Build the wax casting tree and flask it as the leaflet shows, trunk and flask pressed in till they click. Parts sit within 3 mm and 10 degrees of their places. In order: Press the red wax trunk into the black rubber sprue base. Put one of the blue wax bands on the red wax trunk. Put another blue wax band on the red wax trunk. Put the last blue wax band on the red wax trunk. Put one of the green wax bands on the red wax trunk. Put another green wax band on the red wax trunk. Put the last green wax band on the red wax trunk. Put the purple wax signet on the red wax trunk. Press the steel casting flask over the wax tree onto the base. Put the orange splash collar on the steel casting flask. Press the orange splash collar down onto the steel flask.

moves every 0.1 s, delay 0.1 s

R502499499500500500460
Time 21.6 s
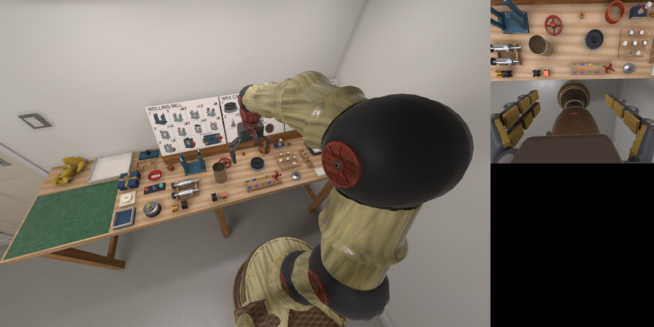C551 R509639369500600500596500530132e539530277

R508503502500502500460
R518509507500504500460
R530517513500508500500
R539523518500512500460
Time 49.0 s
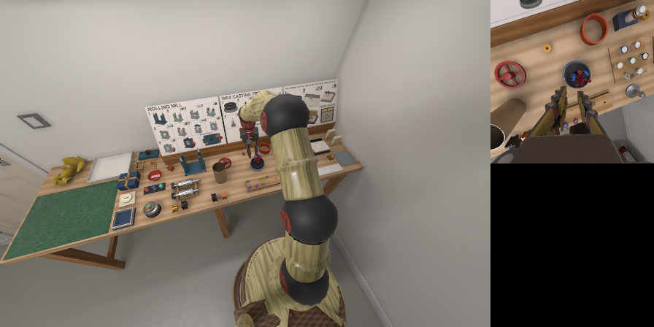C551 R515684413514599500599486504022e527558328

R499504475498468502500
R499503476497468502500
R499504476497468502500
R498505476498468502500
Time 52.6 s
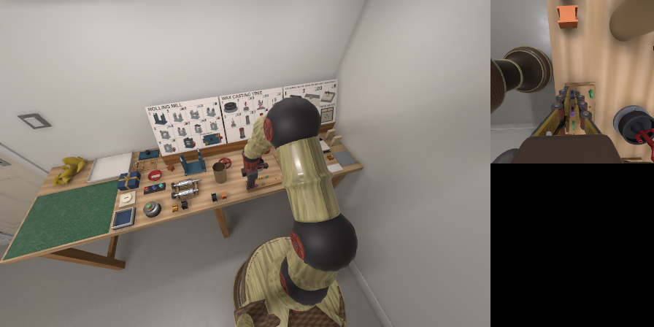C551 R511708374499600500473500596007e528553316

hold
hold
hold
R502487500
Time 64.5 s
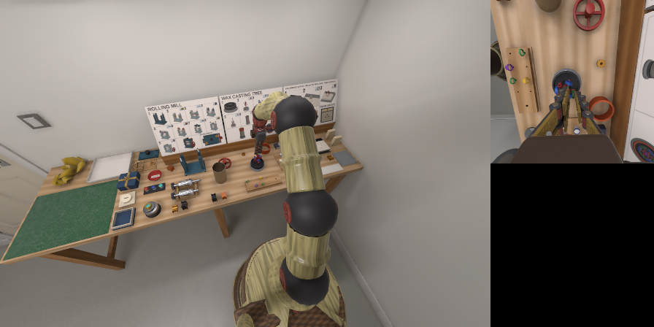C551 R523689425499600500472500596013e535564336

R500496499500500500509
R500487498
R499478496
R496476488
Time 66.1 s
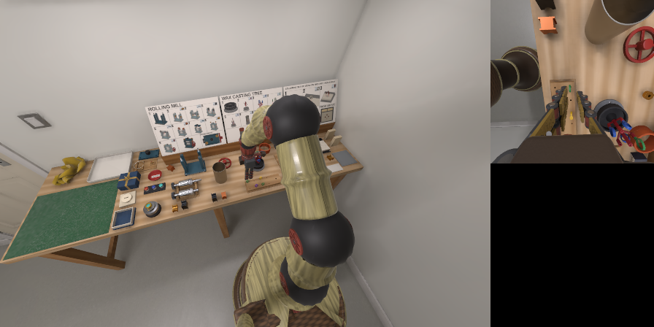C551 R508700385500600500473500596019e528552317

hold
hold
R501498499
R501500499
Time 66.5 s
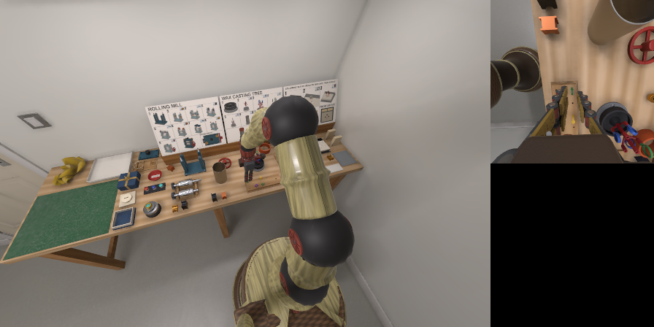C551 R508701384500600500473500596019e527553317

R501507499
R502514499
R502516499
R502512499
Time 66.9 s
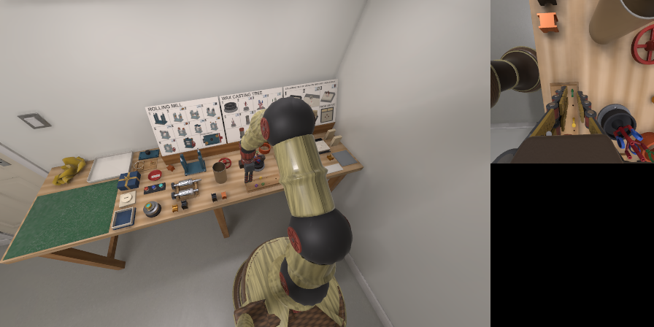C551 R508706384500600500473500596019e527555319

R502505499
hold
hold
R501499499500500500481
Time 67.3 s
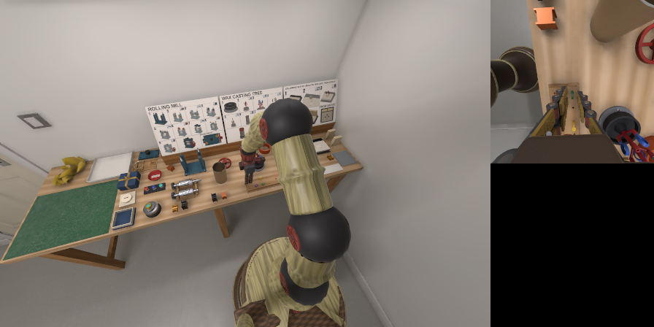C551 R508708384500600500473500596019e526556321

hold
hold
hold
hold
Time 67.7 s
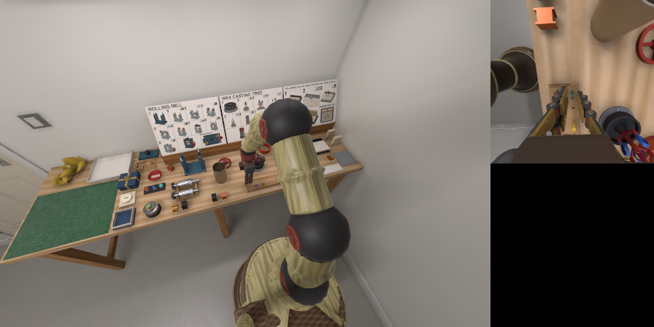C551 R508708384500600500473500596017e526557321

hold
hold
hold
hold
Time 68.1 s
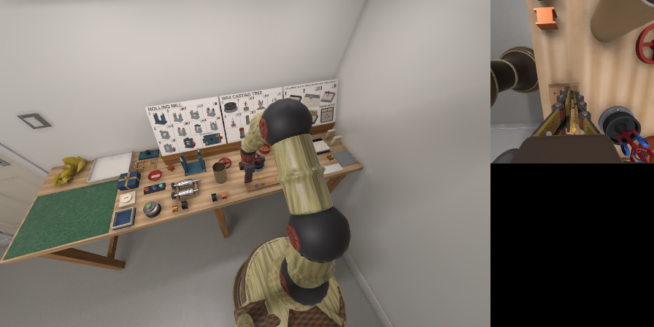C551 R508708384500600500473500596004e526557321

hold
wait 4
R502499500
hold
hold
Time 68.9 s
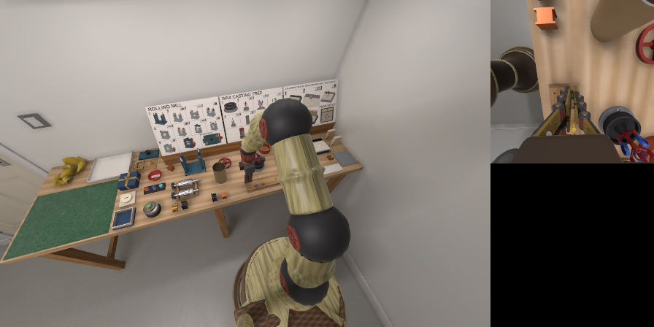C551 R508708384500600500473500596004e526557321

hold
R502487500
R503475502500502500500
R506467511501510500500
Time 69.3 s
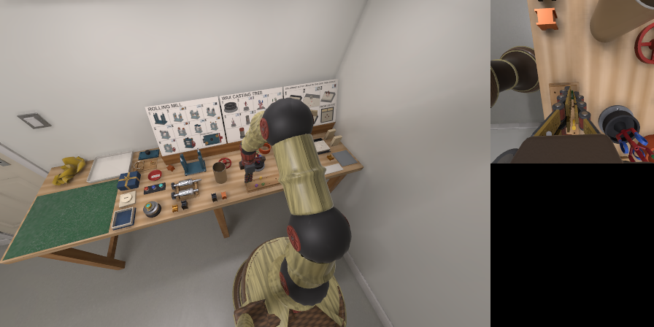C551 R508706384500600500473500596004e527556320

R509469519500518500500
R511472526500525500500
R511476529499530500500
R512478529500533500500
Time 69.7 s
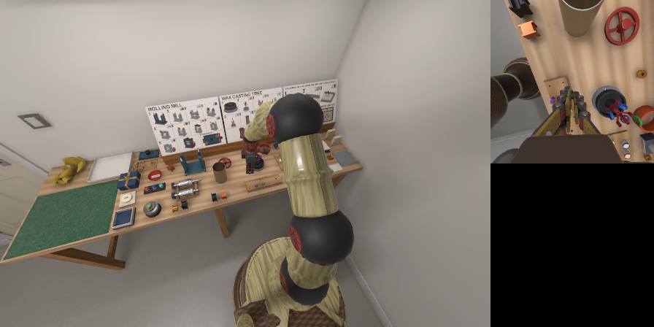C551 R511694393500600500501500600004e529552318

R513478530500533500500
R514479531500532500500
R514480532500532500500
R513483531501529500500
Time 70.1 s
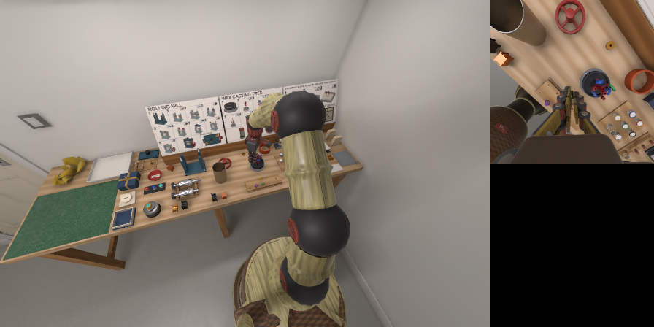C551 R516686405499600500546501589004e532553322

R512487529501524500500
R509497521501515500500
R506505512
R503505504
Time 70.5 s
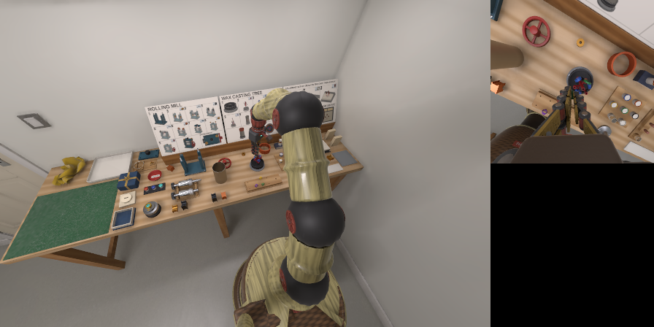C551 R520682415499600500569500573004e534556327

R501501500500500500500
hold
hold
hold
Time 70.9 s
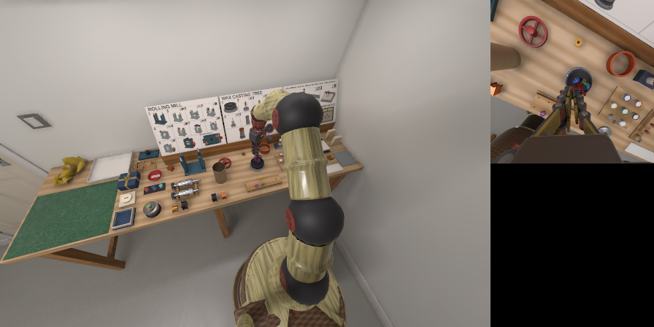C551 R521684416499600500570500572004e534558329

hold
R500498500
hold
R500498499
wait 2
R500503499
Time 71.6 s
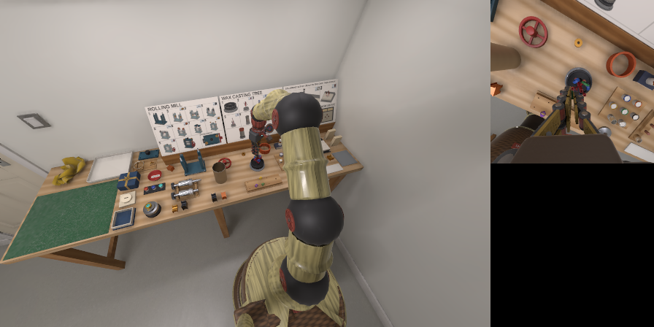C551 R521684416499600500570500572004e534558329

R500507500
R500509500
R501507500
R501504499
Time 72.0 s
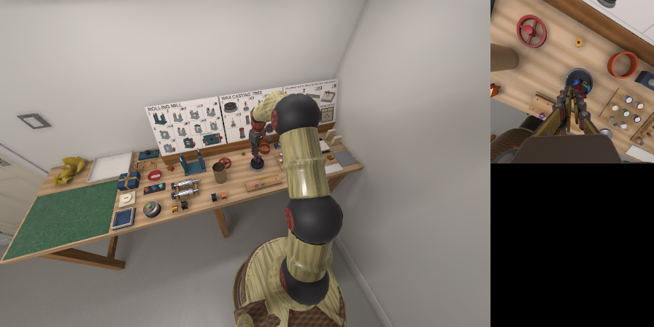C551 R521687417499600500570500572004e534559330

hold
hold
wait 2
R500500499
R500502499500500500514
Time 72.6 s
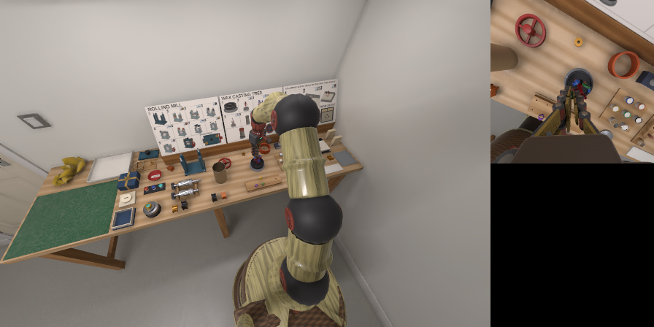C551 R521688417499600500570500572004e534559330

R500501499500500500504
hold
hold
hold
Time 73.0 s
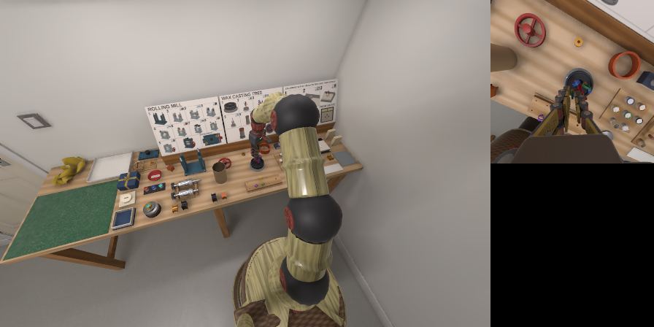C551 R521689417500600500570500572010e534560331

hold
R501497499501500500509
R501487498501499500500
R502477496500497500500
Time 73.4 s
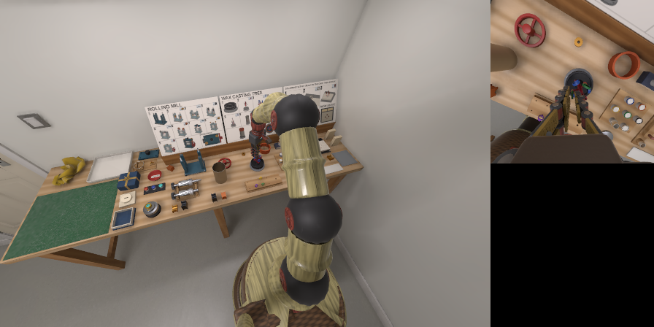C551 R521689417500600501570500572010e534560330

R503472491500490500500
R505478483500483500500
R508491471500476500500
R511504462500472500500
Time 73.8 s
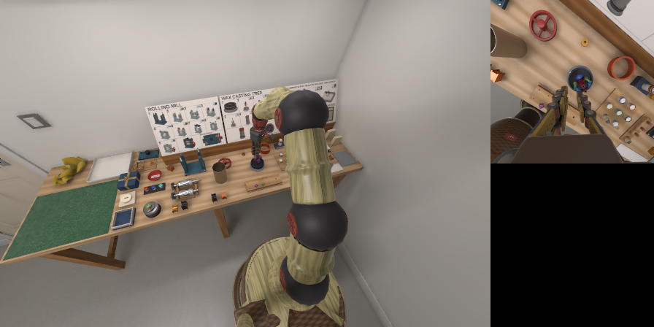C551 R522680412499600501556500583019e535554325

R512516457499469500500
R512522457499469500500
R512526457500469500500
R512527459500470500500
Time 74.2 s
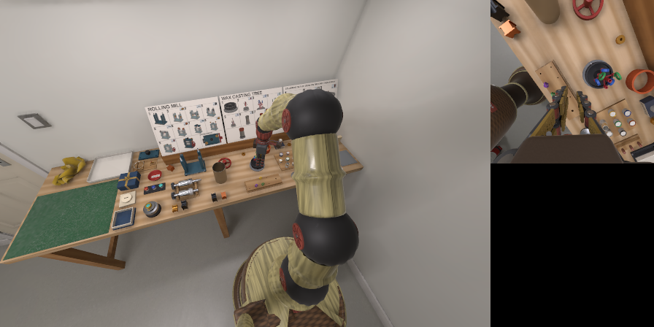C551 R527687396499600500516500599019e537550317

R511525462500472499500
R509523468500475499500
R506520477500482500500
R504517486499490500500
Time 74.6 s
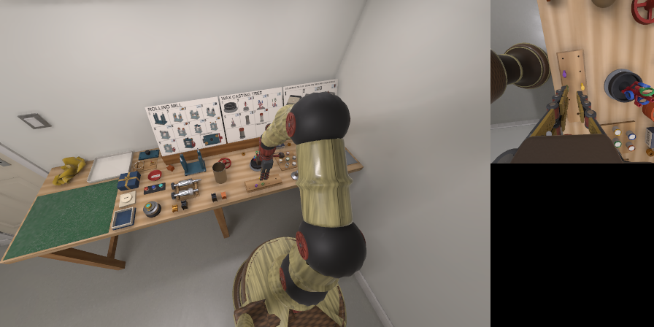C551 R530698382500600501478499598019e538549313

R502510493
hold
hold
hold
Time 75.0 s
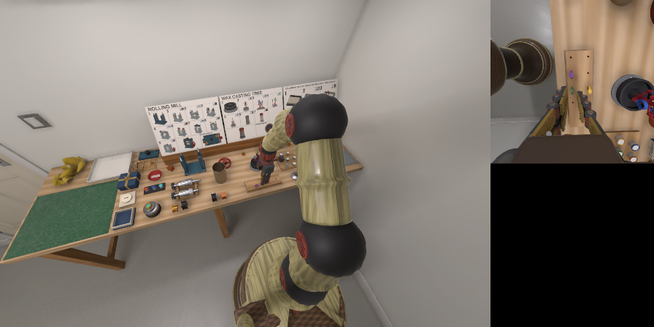C551 R531702379500600500473500596019e538550314

hold
R500507499
R500515499
R500518499
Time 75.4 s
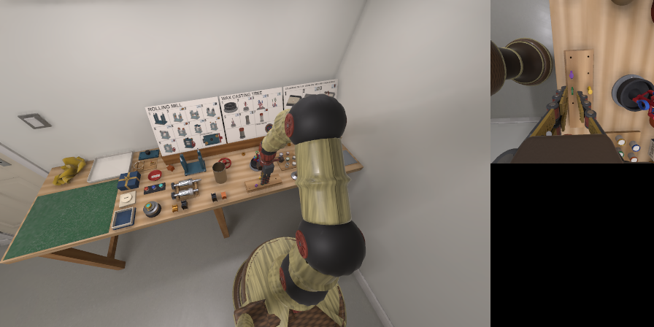C551 R531704379500600500473500596019e538551315

R500513499
R500506498
hold
hold
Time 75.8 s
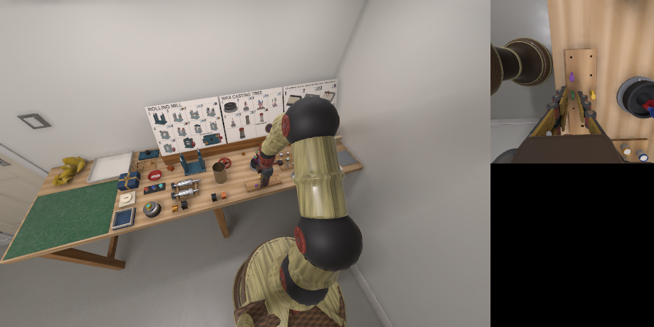C551 R531709379500600499473500596019e538554318

R500498500501500500481
R501499500
hold
hold
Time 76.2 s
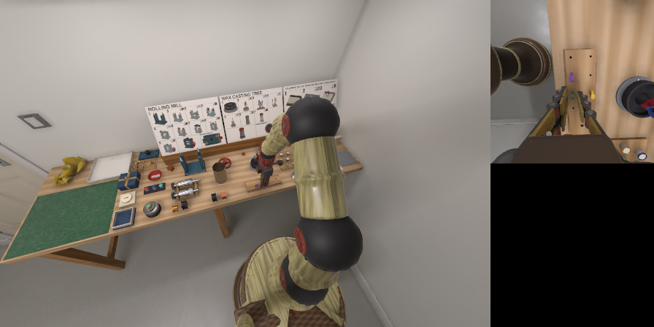C551 R531709379500600500473500596019e538554318

hold
hold
hold
hold
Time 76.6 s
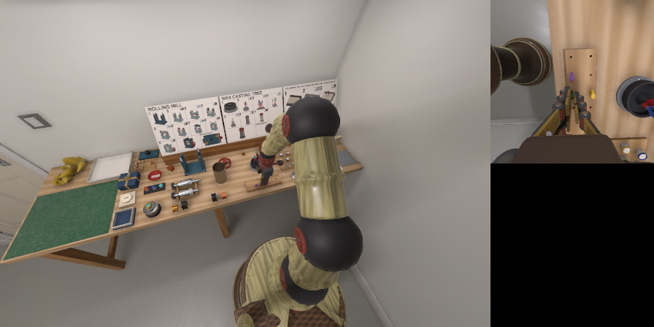C551 R531709379500600500473500596004e538554318

hold
hold
hold
hold
R500488501
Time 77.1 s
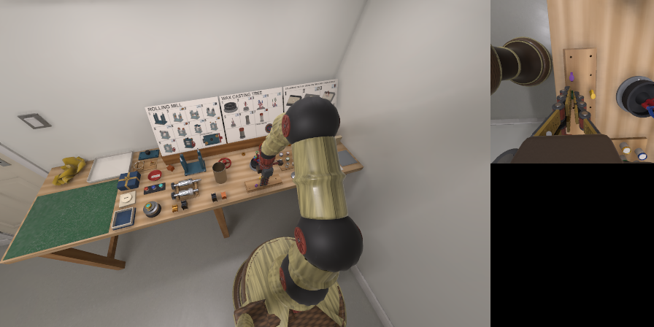C551 R531709379500600500473500596004e538554318

R500476504500498500500
R500468513500490500500
R501469522500482500500
R501471533499474500500
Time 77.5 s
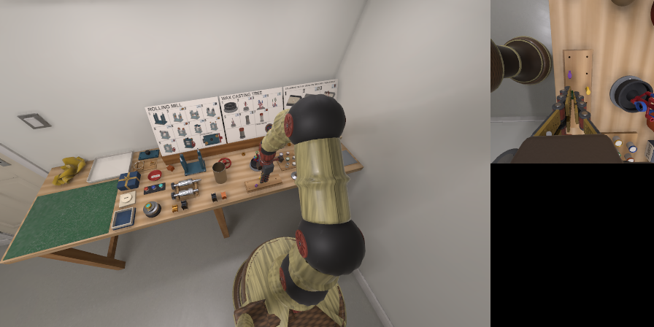C551 R531701381500600501468499595004e538551315

R500475538499470500500
R499477540500467500500
R498477539501467500500
R499477540501467500500
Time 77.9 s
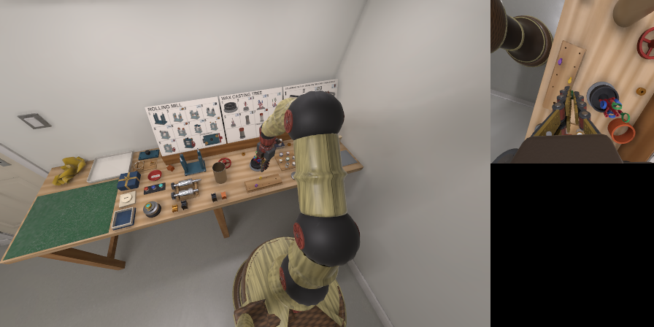C551 R531691396500600499433500574004e538551318

R499480541501468500500
R500485539500471500500
R500490533500476500500
R499498522501485501500
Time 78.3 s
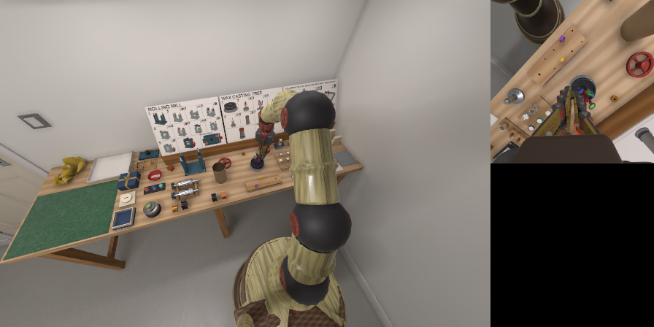C551 R530683413500600499407500538004e538555326

R499505511501493501500
R500505503
hold
R500498499
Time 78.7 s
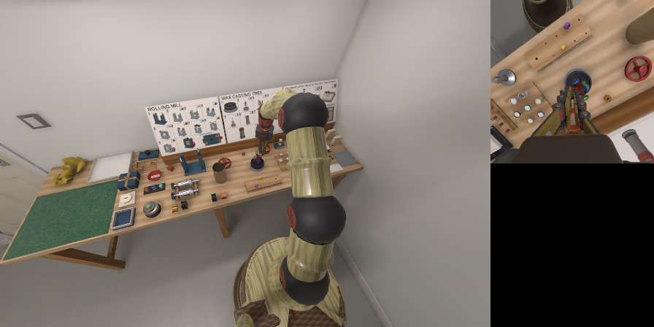C551 R530685419499600499403500524004e538559330

hold
R500499499
R500502499
R500506499
